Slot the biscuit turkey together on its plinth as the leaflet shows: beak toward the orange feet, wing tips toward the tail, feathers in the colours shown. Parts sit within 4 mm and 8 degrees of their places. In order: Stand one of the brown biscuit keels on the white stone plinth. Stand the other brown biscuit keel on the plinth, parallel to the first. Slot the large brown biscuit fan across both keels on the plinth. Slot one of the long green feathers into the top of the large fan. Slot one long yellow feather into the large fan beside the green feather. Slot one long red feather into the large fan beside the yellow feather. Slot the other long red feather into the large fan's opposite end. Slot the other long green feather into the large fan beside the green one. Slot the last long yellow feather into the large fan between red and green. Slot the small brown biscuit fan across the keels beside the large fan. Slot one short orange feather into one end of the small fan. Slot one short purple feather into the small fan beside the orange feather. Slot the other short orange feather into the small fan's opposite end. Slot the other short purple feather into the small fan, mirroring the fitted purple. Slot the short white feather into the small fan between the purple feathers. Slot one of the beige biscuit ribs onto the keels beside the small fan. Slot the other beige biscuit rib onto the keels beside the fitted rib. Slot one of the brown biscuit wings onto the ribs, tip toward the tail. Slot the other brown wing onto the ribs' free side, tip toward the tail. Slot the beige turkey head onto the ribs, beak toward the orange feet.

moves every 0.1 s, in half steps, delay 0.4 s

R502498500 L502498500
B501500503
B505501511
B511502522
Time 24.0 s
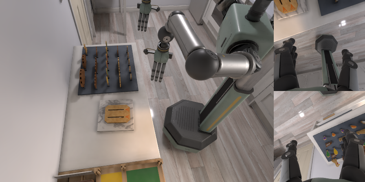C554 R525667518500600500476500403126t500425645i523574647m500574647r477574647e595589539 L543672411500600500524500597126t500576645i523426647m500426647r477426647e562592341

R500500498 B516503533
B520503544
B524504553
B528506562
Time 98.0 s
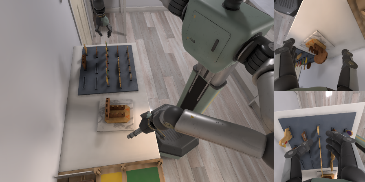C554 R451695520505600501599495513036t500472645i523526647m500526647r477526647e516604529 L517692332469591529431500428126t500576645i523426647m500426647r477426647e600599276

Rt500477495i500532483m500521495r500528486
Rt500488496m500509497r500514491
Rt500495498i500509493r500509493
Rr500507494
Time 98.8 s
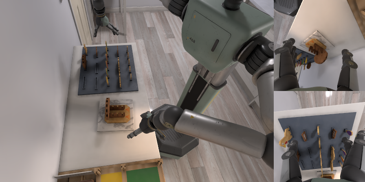C554 R451695520505600501599495513126t500426646i523601631m500573647r477598633e516604529 L517692332469591529431500428126t500576645i523426647m500426647r477426647e600599276

Rt500514505i500492506m500490502r500491505
Rt500511503i500491506m500490502r500491505
Rt500508502i500491505m500490502r500491505
Rt500506501i500491505m500490501r500491504
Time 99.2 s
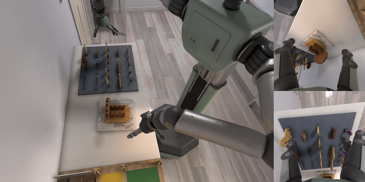C554 R451695520505600501599495513122t500427646i523595635m500567648r477593637e516604529 L517692332469591529431500428126t500576645i523426647m500426647r477426647e600599276

Rt500506501i500491505m500490501r500491504
Rt500505501i500491504m500490501r500491504
Rt500505500i500491504m500490500r500491503
Rm500490500r500490503
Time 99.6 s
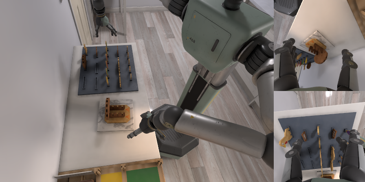C554 R451695520505600501599495513097t500441651i523585642m500555651r477582643e516604529 L517692332469591529431500428126t500576645i523426647m500426647r477426647e600599276

Rt500503500i500494502m500490500r500490503
R504500500t500504500m500490499r500490503
R504506502t500505500i500496501r500491502
R502512502i500496501m500495499
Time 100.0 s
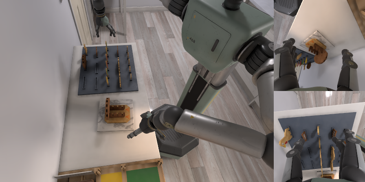C554 R451695520505600501599495513079t500447652i523574648m500543652r477571648e516604529 L517692332469591529431500428126t500576645i523426647m500426647r477426647e600599276

R502518502t500505500i500496501m500496499r500496500
R502524502502500500500t500505500i500496501m500496499r500497500
R504528504i500496501m500497499r500497500
R502524502t500505499m500497499r500496500
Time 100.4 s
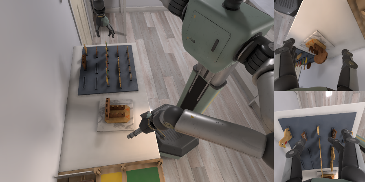C554 R451696521505600501599495513063t500451652i523568650m500531651r477559651e516604529 L517692332469591529431500428126t500576645i523426647m500426647r477426647e600599276

R504520502i500497500m500497499
R504514502t500505499m500497499r500497500
R504510502t500505499i500498500m500498499r500497500
R502506500t500506499i500496500m500498499r500497500
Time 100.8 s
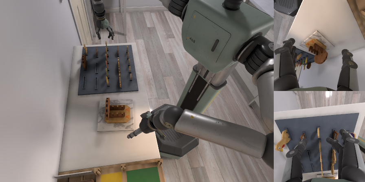C554 R451701521506600501599494513054t500456652i523564651m500527650r477554651e515604528 L517692332469591529431500428126t500576645i523426647m500426647r477426647e600599276

Rt500506498m500498498r500497500
Rt500505498i500496500
Rt500505498i500496500m500499499r500498499
Rt500506498i500496500r500498499
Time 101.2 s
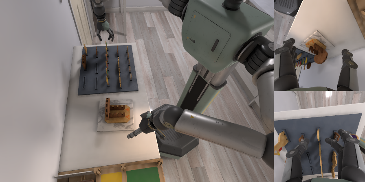C554 R451705522506600501599494513046t500461651i523560651m500524649r477551651e514604527 L517692332469591529431500428126t500576645i523426647m500426647r477426647e600599276

Rt500506498i500496500m500499500r500498499
Rt500506498i500496500r500497499
Rt500505498i500496500r500497499
Rt500503498i500497500r500496499
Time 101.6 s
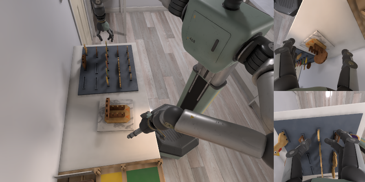C554 R451706522506600501599494513037t500467649i523555651m500522647r477548651e514604527 L517692332469591529431500428126t500576645i523426647m500426647r477426647e600599276

Ri500497500r500496499
Ri500497499r500496499
R504502500r500496499
R504510500i500497499r500496499
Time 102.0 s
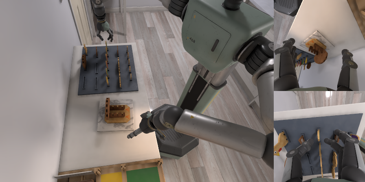C554 R451706522506600501599494513028t500475646i523550651m500521647r477543649e514604527 L517692332469591529431500428126t500576645i523426647m500426647r477426647e600599276

R506520499i500497499
R504528500i500496499r500497499
R502534500i500496499r500497499
R502536500i500496499
R504532498i500496499
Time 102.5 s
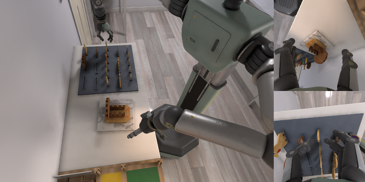C554 R451708522506600501599494512028t500476645i523545650m500521647r477537648e513604527 L517692332469591529431500428126t500576645i523426647m500426647r477426647e600599276

R504526498i500496499e489510487
R504520500i500497499
R504514500i500497499
R502508500i500497499
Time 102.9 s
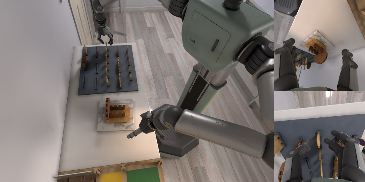C554 R451716522506600501599494513028t500476645i523540649m500521647r477535647e510604525 L517692332469591529431500428126t500576645i523426647m500426647r477426647e600599276

hold
hold
hold
Rt500507501m500495500
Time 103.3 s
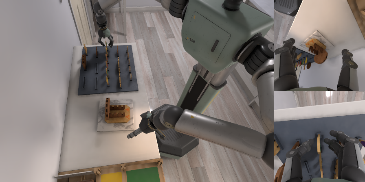C554 R451720521506600501599494512028t500476645i523536647m500521647r477534647e509606523 L517692332469591529431500428126t500576645i523426647m500426647r477426647e601600276

hold
Rt500508500m500494500
Rt500510499m500494499
Rt500510498m500493499
Rt500510498m500493499
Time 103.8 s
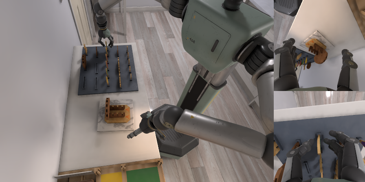C554 R451721522506600501599494513023t500478645i523535647m500519647r477534647e509606523 L517692332469591529431500428126t500576645i523426647m500426647r477426647e601600276

Rm500493498
Rt500506499m500493498
Rt500508497m500492496
Rt500510496m500491496
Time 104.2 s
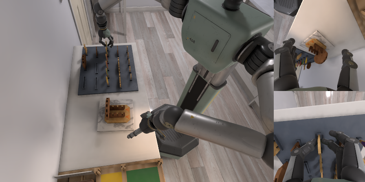C554 R451721522506600501599494513005t500488645i523535647m500511646r477534647e509606523 L517692332469591529431500428126t500576645i523426647m500426647r477426647e601600276

Rt500511496
Rt500511495m500491496
Rm500491496
hold
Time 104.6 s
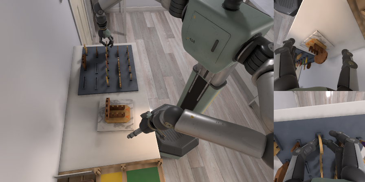C554 R451721522506600501599494513001t500492644i523535647m500511646r477534647e509606523 L517692332469591529431500428126t500576645i523426647m500426647r477426647e601600276

hold
hold
hold
hold
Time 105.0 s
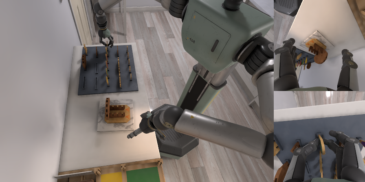C554 R451721522506600501599494513001t500494644i523535647m500513647r477534647e509606523 L517692332469591529431500428126t500576645i523426647m500426647r477426647e601600276

Rt500492501m500492497
Rt500493500
Rt500494500m500492497
Rt500494499m500494497
Rt500495500m500494498
Rt500497500m500495498
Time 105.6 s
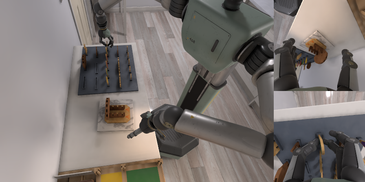C554 R451721522506600501599494513003t500491644i523535647m500511646r477534647e509606523 L517692332469591529431500428126t500576645i523426647m500426647r477426647e601600276

Rt500502501m500495498
Rt500507500m500495497
Rt500506501m500494497
Rt500506501
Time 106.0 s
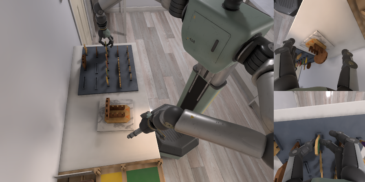C554 R451721522506600501599494513004t500484644i523535647m500506644r477534647e509606523 L517692332469591529431500428126t500576645i523426647m500426647r477426647e601600276

Rt500508499m500493496
Rt500510497
Rt500511495m500492496
Rt500508496
